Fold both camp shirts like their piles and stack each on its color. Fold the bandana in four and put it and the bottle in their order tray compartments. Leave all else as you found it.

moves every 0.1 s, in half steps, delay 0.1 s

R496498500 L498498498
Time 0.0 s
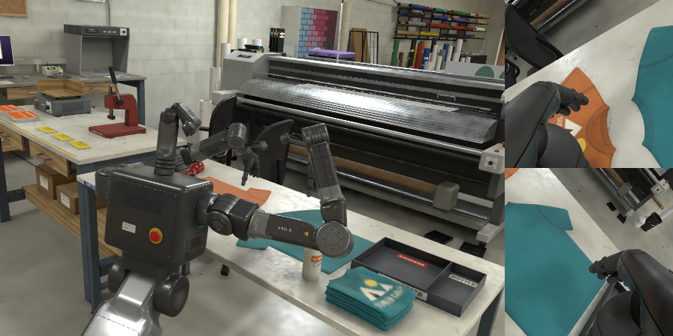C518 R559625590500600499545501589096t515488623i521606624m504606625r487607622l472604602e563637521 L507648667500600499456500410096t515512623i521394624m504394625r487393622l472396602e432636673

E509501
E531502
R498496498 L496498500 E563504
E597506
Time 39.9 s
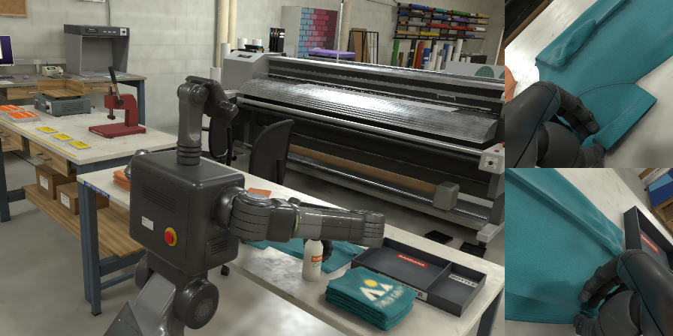C518 R567690592511599489583497556012t514530624i521557625m504557625r488554622l472558609e583625518 L506691622501600499432500426010t515466625i521441625m504441625r487445622l472441609e419648642

Rt501504501i500497501m500495500r500494500l500495500 Lt500495500i500504500m500504500r500506500l501505500
R501504499t500504501i500496501m500495500l500495500 Lt500495500i500505500m500505500r500505500l501505500
Rt500505500i500495500m500495500r500496500l500495500 Lt500495500i500505500m500505500r501504500l500505500
Rt500508500i501493499m500495500l501495500 L500504497t500494500i500505500m500505500l500505500
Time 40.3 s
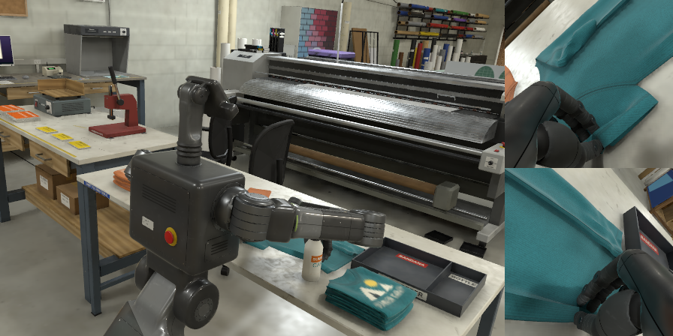C518 R567690593511599490583497555003t515534625i521553626m504551626r488548622l472552609e583625518 L506691622501600500432500426001t515462625i521446626m504446625r487452622l472447609e419648642

Rt500508499m500495499 Lt500492499i500506499m500505500l500504500
Rt501505499i500497499m500498499 Lt500495499i500507498m500506499r500501500
Rt501510497i499495498m500495498 Lt500495498i499504499m500502499
R500506497t502515496i499493498m501494498 Lt501490497i499506498m500502498
Rt502516495i499493497 Lt501485495i499508497m501503498
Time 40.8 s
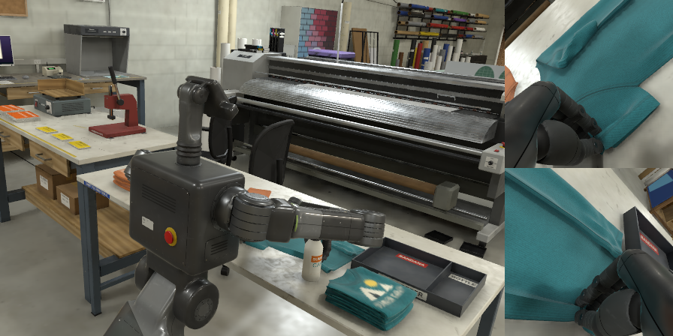C518 R567689593511599489583497556000t514535625i521549625m504550626r488547622l473549609e583625518 L506691622501600500432501426000t515462626i521448626m504448626r488453622l472451609e419648642

Rm501494497 L499504499t502484495m501504498
hold
hold
Lt501485495
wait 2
R501502499499498501500 L501498501
R503498500497498503500t502522492i498488495m500492496 L503490503500502503500t502478491i498513495m500506497
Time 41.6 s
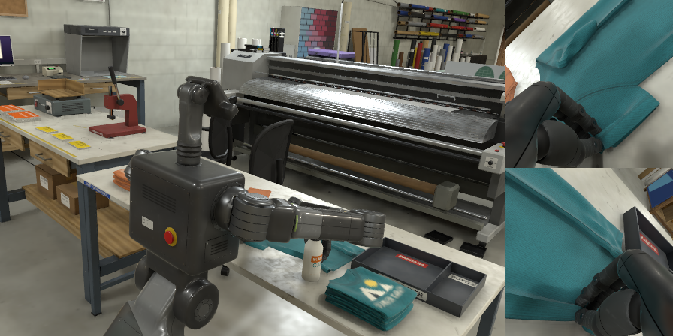C518 R567689593511599490583497556000t514536625i521551626m504550627r488547622l473549609e583625518 L506691622501600500432500426000t515461625i522447626m504448626r488453622l472451609e419648642

R504490502497498506500t504531487i498483493m501490495 L507478507t503469486i498518493m500509496
R504482502497496506500t504533485i498482492m501489494 L511466509497502503500t504467485i498519492
R504478502496496507500 L514460512496500504500
R504480502497496508500 L517458515494500506500
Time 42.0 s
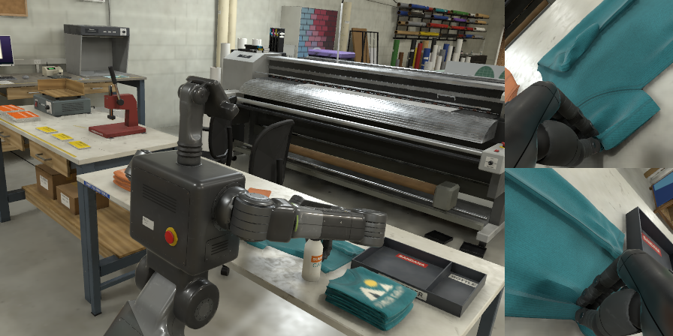C518 R568688593508599488582501558000t515537625i521550626m504548626r488547622l473549609e583623518 L507687624499600498431498427000t512460625i516447626m503448626r488453622l472451609e421645643

R506484503496496510500 L518460516493500507500
R506486503496496510500 L521460522493500507500
R506486503496496510500 L522462520493500507500
R506488503496496510500 L522464523493500507500
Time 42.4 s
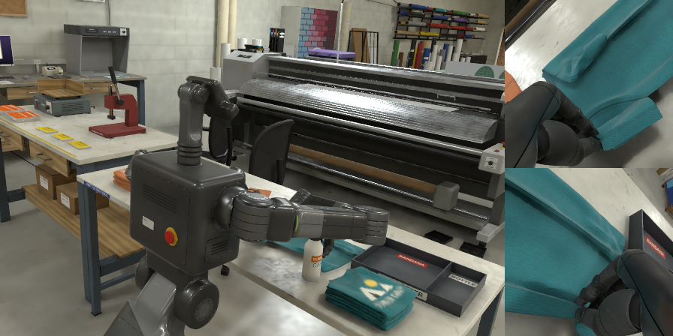C518 R569685594502599484580508559000t515537625i522550626m503546625r488547622l473549609e584622517 L511679628495600494432492427000t512460625i517446626m503448626r488453622l472451609e426641645

R507488504496494510500 L522466523493500507500
R507488504494494511500 L524468525491500508500
R507488504493496513500 L526472525490500510500
R508488503493496513500 L529472528490500510500e535474505
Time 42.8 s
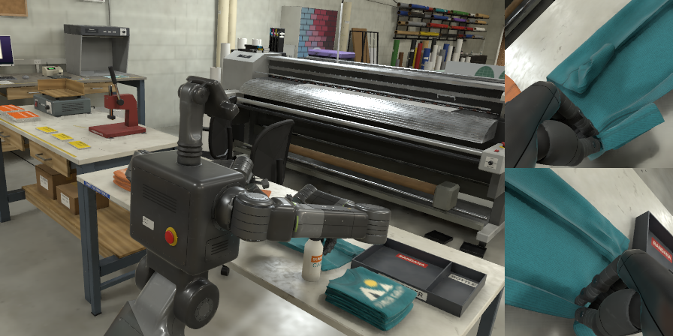C518 R570683595496598481577516562000t515537625i523550626m503546625r488547622l473549609e584620516 L515673632490599488432484428000t512460625i517446626m503448626r488453622l472451609e432638646

R508490506494494514500 L530474529488500511500
R510490507493494515500 L532476530488500511500
R510494507493494515500 L532484530488500511500
R510494510493494515500 L530490532490500510500
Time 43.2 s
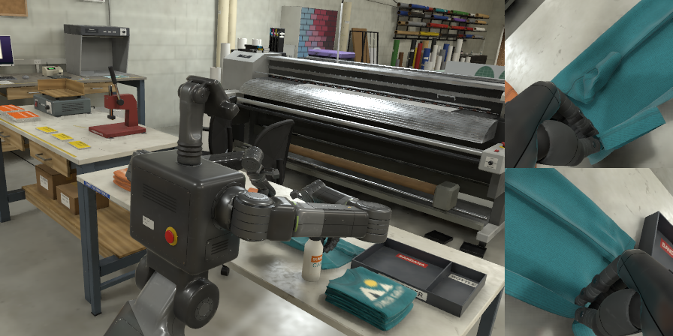C518 R571682596487596475573526563000t515537625i523550626m503546625r488547622l473549609e584619517 L521669638482596480434473430000t512460625i517446626m503448626r488453622l472451609e439634646

R510496510491494514500 L530498535488500511500
R510498510491494514500 L530502535488500511500
R511500509491494514500 L532508536487500512500
R511500509491494517500e495496518 L530510535488500511500
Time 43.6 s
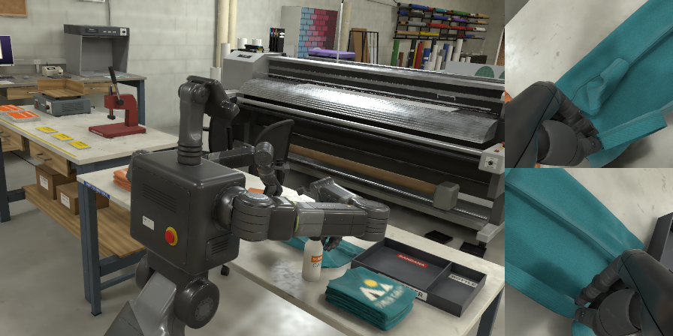C518 R573681598479593469567537564000t515537625i523550626m503546625r488547622l473549609e583620519 L527669644475593472436463432000t513460625i517446626m503448626r488453622l472451609e447632645

R511500509491496517500 L532512533490500513500
R511500509493496515500 L530512529490500513500
R510502510491498514500 L530514529488500511500
R508506509491500514500 L528520529488500511500
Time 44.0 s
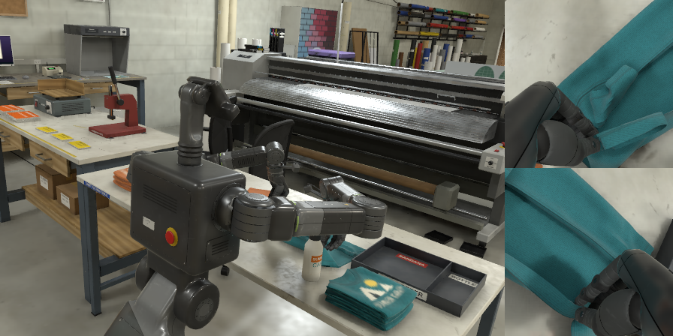C518 R575682600470588463561547564000t515537625i523550626m503546625r488547622l473549609e582619523 L533671650467588465440452436000t513460625i517446626m503448626r488453622l472451609e458630642

R508508509490502513500 L525524529490500510500
R507506507491502511500 L522524526490500510500
R504504504493502510500 L517520517493500507500
R503504503496500507500 L511514512497500506500
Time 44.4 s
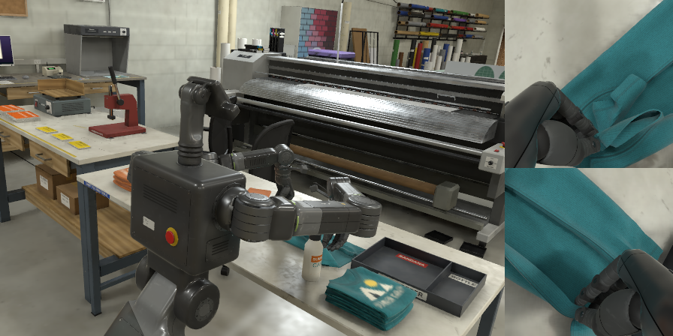C518 R577683602463583458557556560000t515538625i523550626m503546625r488547622l473549609e580621528 L537676655461582458444443440000t513460625i517447626m503448626r488453622l472451609e468627637

L504508504500500503500
hold
hold
L497498500
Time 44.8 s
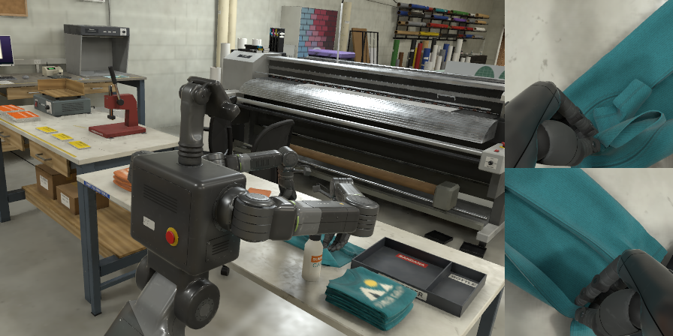C518 R577684602461581457556558559000t515538625i523550626m503546625r488547622l473549609e579621529 L539677656460581457445441441000t513460625i517447626m503448626r488453622l472451609e471627636

hold
hold
hold
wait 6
R500498500499498501500 L499500499499500501500
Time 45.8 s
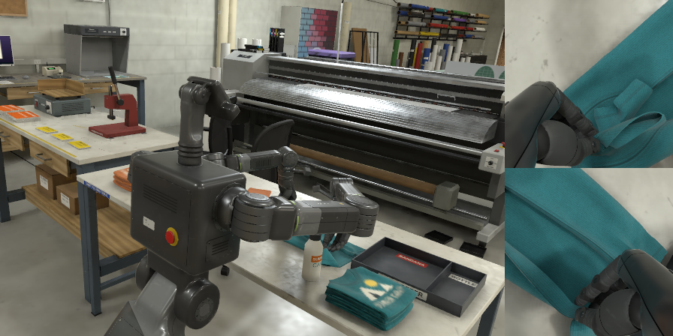C518 R577684602461581457556558559000t515538625i523550626m503546625r488547622l473549609e579621529 L539678657460581457445441441000t513460625i517446626m503448626r488453622l472451609e471627636

R500498503497494503500 L499502499
R501496504493486504500 L499504499499500501500
R503496506491482505500 L499506501
R501496507491478505500 L499508501499498501500
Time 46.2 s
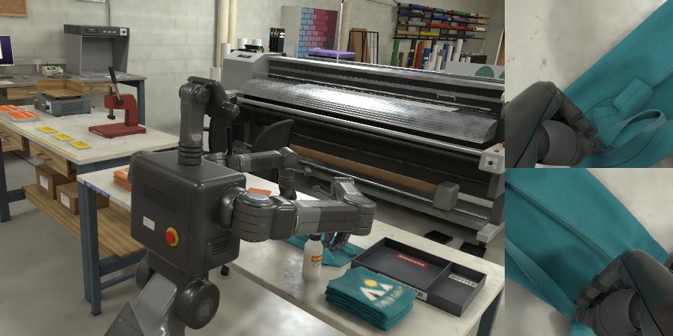C518 R578684603462578451550562561000t515538625i523550626m503546625r488547622l473549609e577621532 L539679657459580457445440441000t513460625i517446626m503448626r488453622l472451609e472627635

R501498507491478505500 L500508500497498503500
R501498507490476507500 L501508499
R504498507489476505500 L500508500499500501500
R503498509489476505500 L499508501499500501500
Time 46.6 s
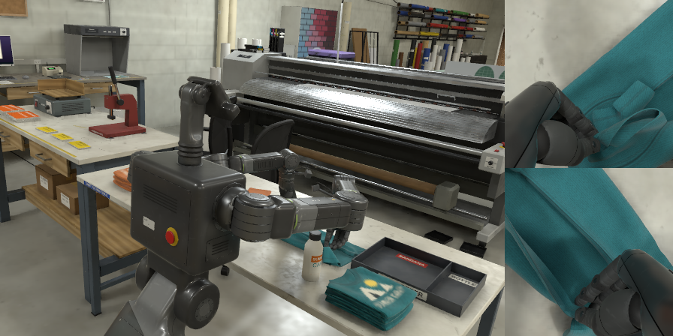C518 R579684604467573440537568563000t515538625i523550626m503546625r488547622l473549609e572622540 L539681657458579455447439442000t513460625i517446626m503448626r488453622l472451609e474627633

R503496509489476505500 L499508501
R501496507491476505500 L501506499497500500500
R503498506491478505500 L501506499499500501500
R501498504493482504500 L501504499499500501500
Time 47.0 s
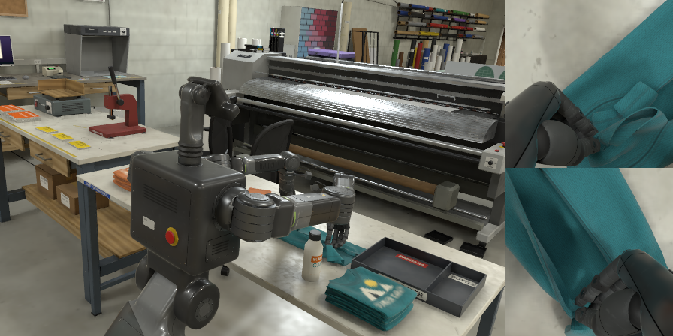C518 R580683606474568431525574563000t515538625i523550626m503546625r488547622l473549609e565621548 L539683658458578453447437443000t513460625i517446626m503448626r488453622l472451609e476626631

R500500503494488503500
L497500500
L499498499500500500500
L497498497
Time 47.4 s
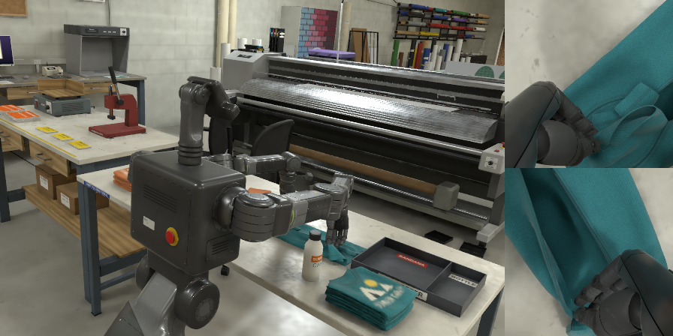C518 R580684607477566428520576562000t515538625i523551626m503546625r488547622l473549609e561622553 L540683658457577453447437443000t513460625i517446626m503448626r488453622l472451609e478626630

hold
hold
hold
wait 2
R497496494
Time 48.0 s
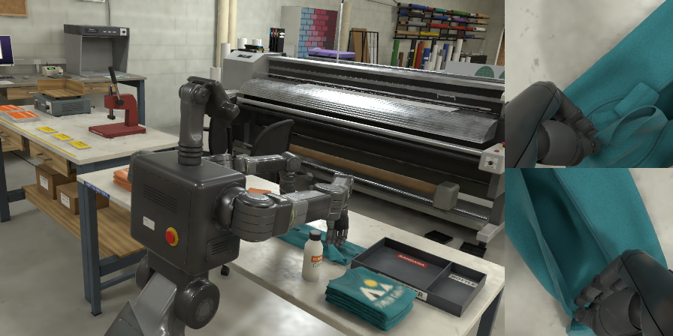C518 R580684607477566428521575562000t515538625i523551626m503546625r488547622l473549609e561622553 L540683658457577453447437443000t513460625i517446626m503448626r488453622l472451609e478626630

hold
R497496494
hold
hold
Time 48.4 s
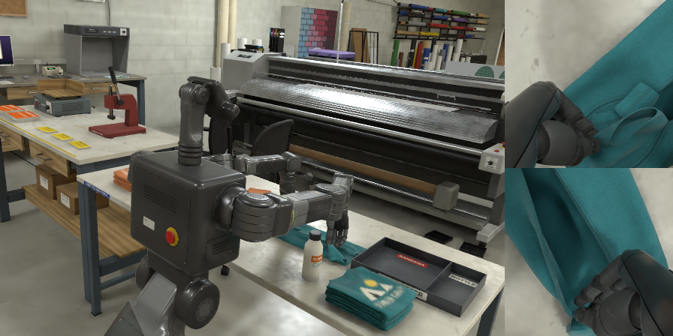C518 R580683606477566428521575562000t515538625i523551626m503546625r488547622l473549609e562622552 L540683658457577453447437443000t513460625i517447626m503448626r488453622l472451609e478626630

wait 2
R499504499 L497500497
R501508499500498500500
R503514497 L499502499
R503512497
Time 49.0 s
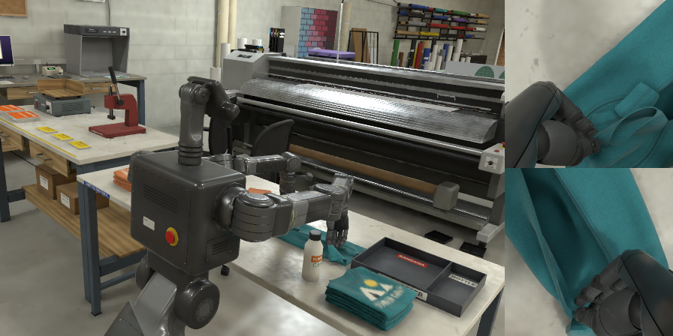C518 R580685606477565428520576562000t515538625i523551626m503546625r488547622l473549609e560622553 L540684658457577453447437443000t513460625i517447626m503448626r488453622l472451609e478626630

R500508497
L497498497
hold
hold
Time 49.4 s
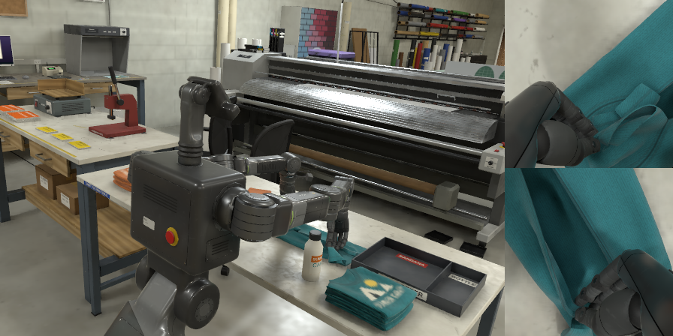C518 R581686607478565428520576562000t515538625i523551626m503546625r488547622l473549609e559623554 L540684658457577453447437443000t513460625i517447626m503448626r488453622l472451609e479626630

hold
R501492499503502500500t503528488i497485493m501495497r500502500l499502500 L500492500501500499500t505471487i503518493m502507496r500498500l500498500
R504488499507506499500t501513494i498499499m501506499r500508500l499505500 L503486503503500497500t504488494i503506497m501498498r499492500l499493501
R508484503513510496500t500495499i499511500m500517500r499521502l498515501 L508482509507500493500t503507499i503491500m501488500r499480502l499483501
R511484506519510493500t501487500i501515499m500518500r500516501l500516500 L510484510510500490500t502514500i503487500m500487500r500485501l500486500
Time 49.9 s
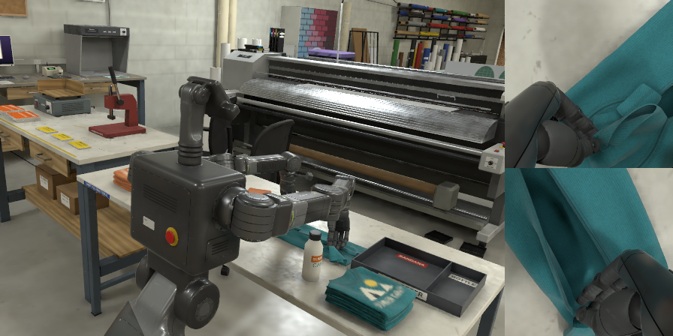C518 R582685607476568431523573565000t515540623i521555626m504554625r487556622l471555610e563622551 L541682659459579455446439442001t514460624i519445626m504444625r487444622l471443610e478625630

R517486512523512489500t500484501i500515499m501515501r501508499 L511488514513500488500t501516500i503485499m500488500r501492499l501490499
R521488513523512489500t500491500i500508499m501507500r500504499l501507499e532488464 L510492516514500486500t500510500i502492499m500494500r501495499l501493499
R522490512524512491500t500497500i500502500l501505500e531488462 L510490516516500485500t500503500i501498500m500498500
R521488510524512491500i500499500r500503500 L505488511516500485500
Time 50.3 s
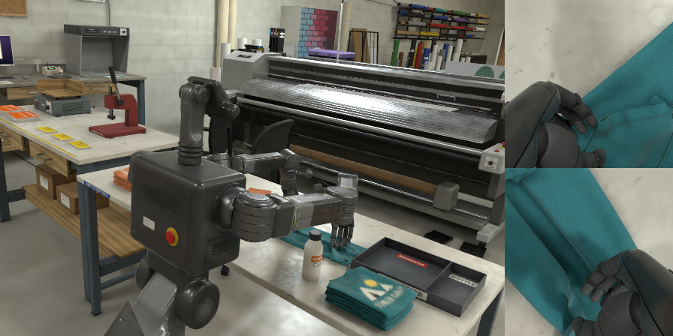C518 R586683610476579444532561572027t515526624i521568625m504568625r487567622l472569609e570620544 L544681663466586463441449437028t515475624i521431625m504432625r488433622l472431609e474626634

R518486507526512489500 L500486508516500485500t500499500e460506525
R515482505524512488500t500501500 L493486504514500486500
R516476499524512485500 L487480507514500486500
R516468496524512485500 L483476508513500485500
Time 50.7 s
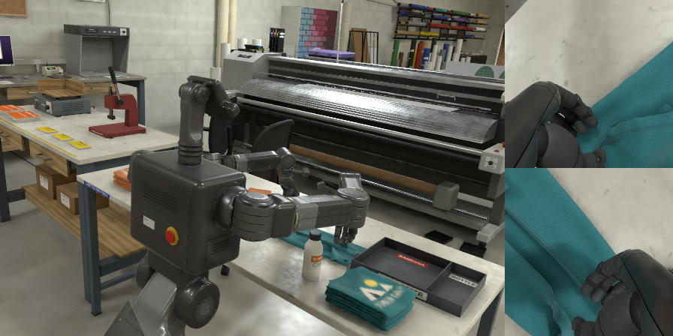C518 R589681612479589460543545578027t515526624i521568625m504568625r488568622l473570609e576618534 L544679665474592472437462432026t515474624i521432626m504432625r488432622l472430609e465628639

R519460493523512486500 L477470511515500483500
R519454490523512486500 L473468515516500485500
R521448488523512486500 L470464518514500486500
R522446485523512486500 L467460521514500486500
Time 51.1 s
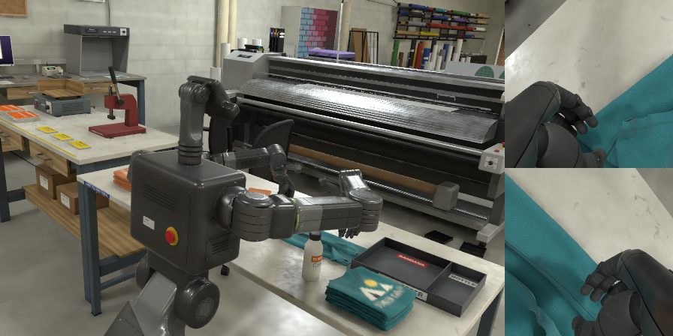C518 R593673611486596475552529580026t515526624i521568625m504568625r488568622l473570609e582615524 L540673668484597482434475429026t515474624i521432626m504432625r488432622l472430609e454629644

R522444482521510488500 L464456520514500486500
R517444481519510488500 L463458519513500488500
R513452485516508490500 L469464516510500490500
R507466487511506492500 L479476512507500493500
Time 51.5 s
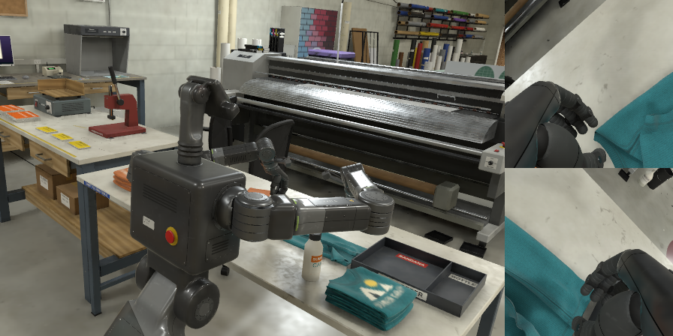C518 R598663609492599489560513579026t515526624i521568625m504568625r488568622l473570609e585612514 L533666672492599490432488427026t515474624i521432626m504432625r488432622l472430609e444628647

R504482493 L489486508
L494494503
hold
hold
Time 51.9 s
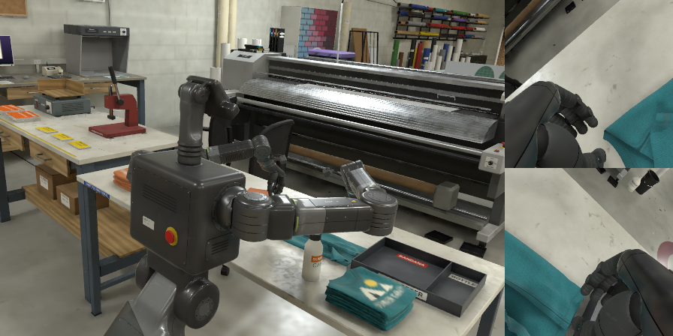C518 R599661608494599492561510579026t515526624i521568625m504568625r488568622l473570609e586612513 L532664674493599492432490427026t515474624i521432626m504432625r488432622l472430609e442628648

hold
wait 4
B503503500
B511510500
B522521500
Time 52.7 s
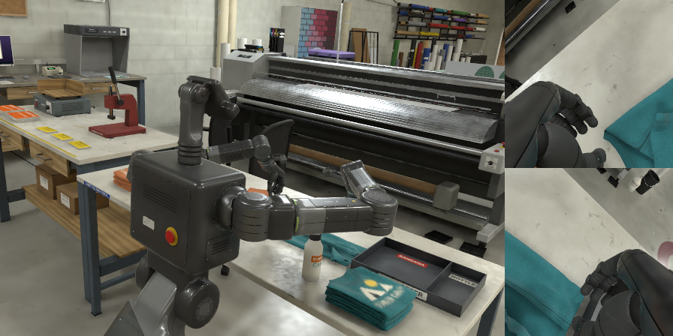C518 R599660609494599492561510579026t515526624i521568625m504568625r488568622l473570609e586612515 L532664675493599492432490427026t515474624i521432626m504432625r488432622l472430609e442628650

R498500510 B533531501
B541538501
B543540501
B541539501
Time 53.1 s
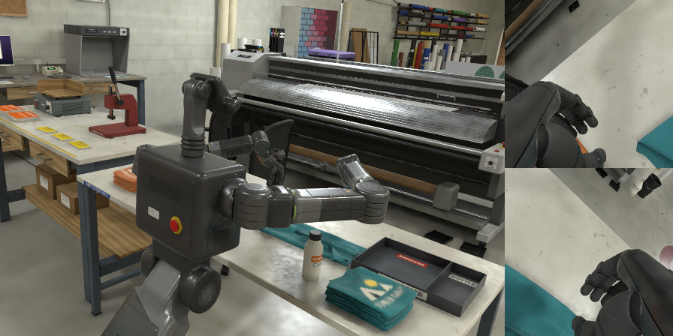C518 R598661633494599491560511579026t515526624i521568625m504568625r488568622l473570609e586612537 L532665698493599492432489427026t515474624i521432626m504432625r488432622l472430609e441628671

B535534501
R497494489 B526525501
B515514500
hold
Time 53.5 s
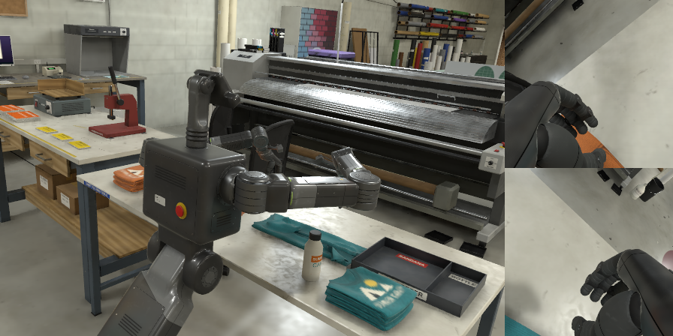C518 R598661649494599491560511579026t515526624i521568625m504568625r488568622l473570609e586612552 L531665714493599491433489427026t515474624i521432626m504432625r488432622l472430609e441628687

hold
hold
hold
hold
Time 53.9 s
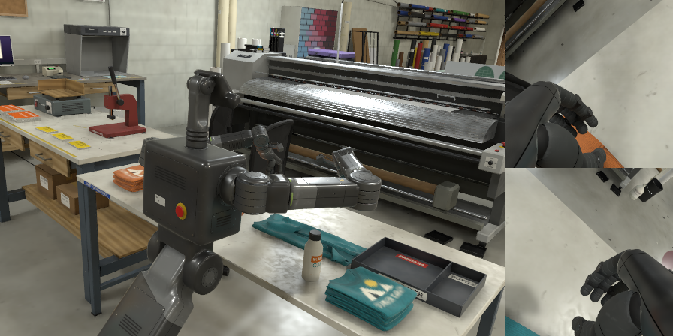C518 R598660647494599492560510579026t515526624i521568625m504568625r488568622l473570609e586612552 L532664712493599492432490427026t515474624i521432626m504432625r488432622l472430609e441628687

hold
hold
L499496496
hold
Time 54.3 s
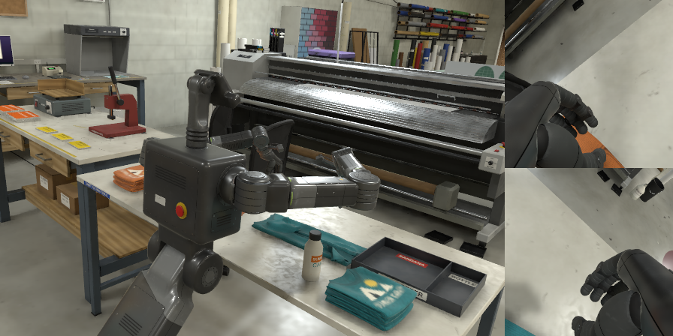C518 R598661648494599491560511579026t515526624i521568625m504568625r488568622l473570609e586612553 L532665713493599492432489427026t515474624i521432626m504432625r488432622l472430609e441628687

hold
hold
R502498493500494500500t500495500i500504500m500504500r500505500l500504500 L499496484500506500500t500505500i500496499m500496500r500495500l500496500
R506498486501488499500 L501494466501512499500
R513496476503480500500 L503492442500520497500
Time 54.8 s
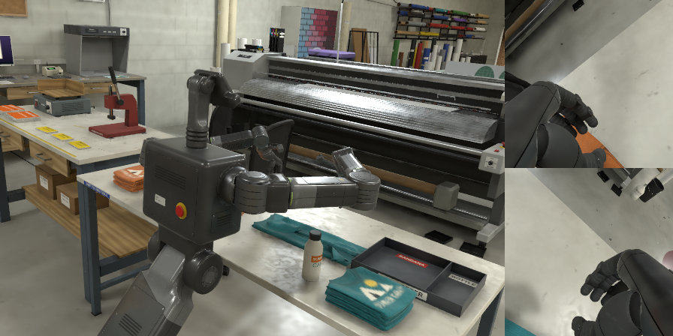C518 R599661648494599491559510580031t515524624i521570625m504570625r488571622l473572609e586612551 L532664711493599492431489429031t515476624i521430625m504430625r488429622l472428609e441628687

R516496471504474499500 L505492424502528496500
R521498464504470499500l500501500 L508494410502534496500m500499500l500499500
R519498462504468499500 L512494403502536496500
R518498461504466499500 L514496401500536497500
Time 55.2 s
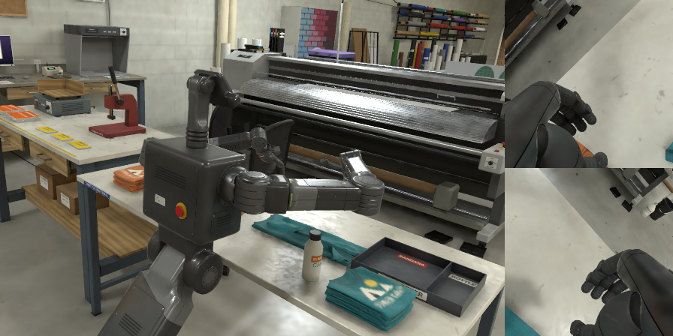C518 R602661642497600493544508589035t515522624i521572625m504572625r488573622l473574609e588613543 L533663697494600495418492443035t515478624i521428625m504428625r488427622l472426609e439630687

R517496462504466499500 L515494400500536497500
R515496464504466499500 L518496400502538496500
R514496465503466500500 L524498400502538496500e524504494
R512498469503464500500 L525500402500538497500
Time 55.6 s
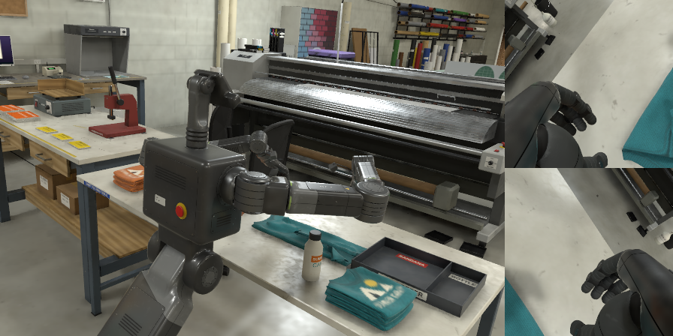C518 R606660636499600495523505597035t515522624i521572625m504572625r488573622l473574609e588615536 L537663678496600497407495464035t515479624i521428625m504428625r488427622l472425609e442632685

R511498471506464500500 L528500405500536497500
R509500472504466499500 L529498409500536494500
R508498473504466499500 L533496410500538494500
R505498476504466499500 L536496416502538496500
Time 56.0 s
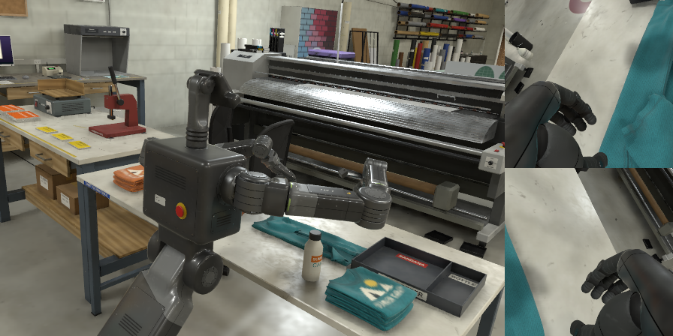C518 R608661630500600498500502600035t515522624i521572625m504572625r488573622l473575609e588617532 L543663660498600498401498488035t515479624i521428625m504428625r488427622l472425609e449634683

R501500477503466500500 L539498416502536496500
R500498480503468500500e500500497 L543498415500534497500
R498500483500472500500 L546498415499530499500
R499500482500474500500 L550500414499528499500e569494465
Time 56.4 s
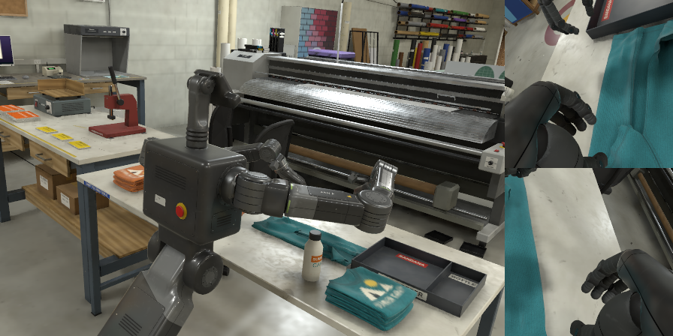C518 R609661626500600500478500598035t515522624i521572625m504572625r488573622l473575609e588618531 L552663644499600499401499512035t515479624i521428625m504428625r488427622l472425609e461634678

R496504482500476500500 L553502411499528499500
R496508482500476500500 L555504412501528499500
R496512482499476499500 L555508409500530500500
R496514484500476500500 L557512412500528500500
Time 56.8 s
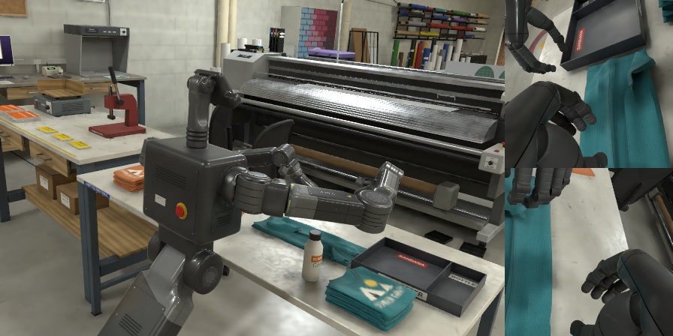C518 R609662623500600500462500593035t515522624i521572625m504572625r488573622l473575609e588619531 L563664627499600500405499530035t515479624i521428625m504428625r488427622l472425609e475633669

R495514486500476500500 L559516414499528499500
R493518487500476500500 L559518417500528497500e567482439
R493520487500474500500 L556520422500528497500e562464444
R493524490500474500500 L551520432500528497500e557456443
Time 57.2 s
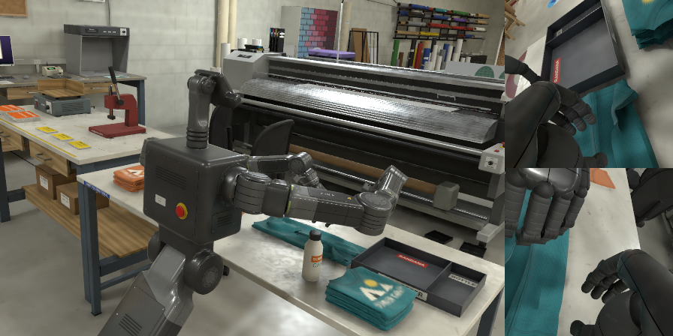C518 R608666620501600500448500585035t515522624i521572625m504572625r488573622l473575609e588621533 L575668611499600500412499548035t515479624i521428625m504428625r488427622l472425609e487630658

R492526491500476500500 L547524439499526499500e552462439
R492538491499484499500 L539536449499518499500e544474442
R492550491 L532548458499510499500e534494446
R493550496 L521548472
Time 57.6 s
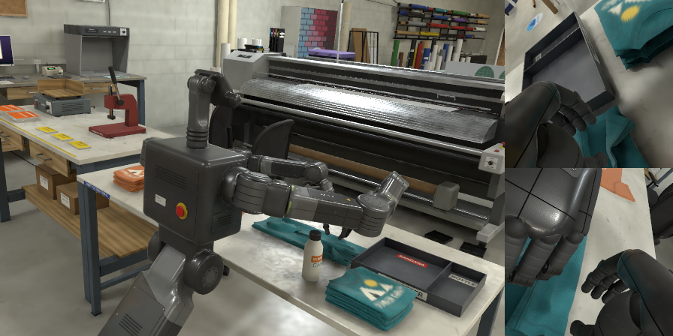C518 R607673618501600500437500577035t515522624i521572625m504572625r488573622l473575609e587624534 L584674599498600500420499561035t515479624i521428625m504428625r488427622l472425609e496625647

R493544498500500500500 L510542482
R494526500 L503524492501500499500
hold
hold
